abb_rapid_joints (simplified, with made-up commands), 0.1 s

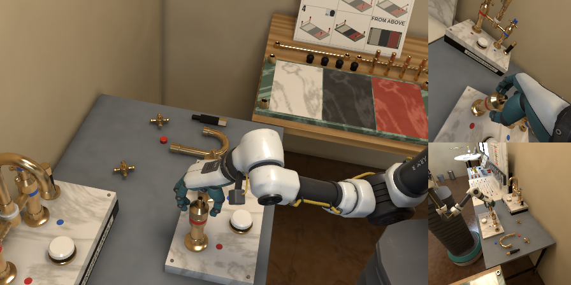R joints -3 17 121 0 -85 29, 408 -332 158, 0 -1 -100, 92 -40 0, 47, tips 15 16 124, 24 78 125, 6 78 125, -10 40 66, -21 39 59. Torso joints 449. Base. Camera 513 281 938, -14 -71 -69, -99 12 8
MoveAbsJ [-2.8,17.4,120.8,-0.3,-84.7,29.4], v10, fine, tool0;
g_MoveTo 47.2;
Set_thumb [15.1,15.8,124.5];
Set_index [24.1,78.1,125.5];
Set_middle [6.0,77.8,125.4];
Set_ring [-10.1,40.3,66.1];
Set_little [-21.2,38.8,59.3];
Set_torso [449.0];
Set_base [0.0,0.0,0.0];

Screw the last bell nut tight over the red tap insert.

MoveAbsJ [-7.6,35.1,122.5,27.6,-72.9,14.9], v1500, fine, tool0;
g_MoveTo 47.6;
Set_thumb [15.1,15.9,124.5];
Set_index [24.2,78.5,125.4];
Set_middle [6.0,77.7,125.4];
Set_ring [-10.0,40.0,65.6];
Set_little [-21.0,38.8,59.3];
Set_base [0.0,0.2,0.0];
